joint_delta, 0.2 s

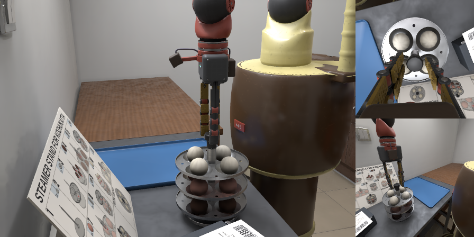R joints -32 4 47 96 0 33 -128, 440 253 213, 0 -1 -100, 34 94 -1, 43. Torso joints 355. Camera 799 912 490, -37 -88 -31, -92 39 -2

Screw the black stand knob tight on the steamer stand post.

R500501498501498500282483
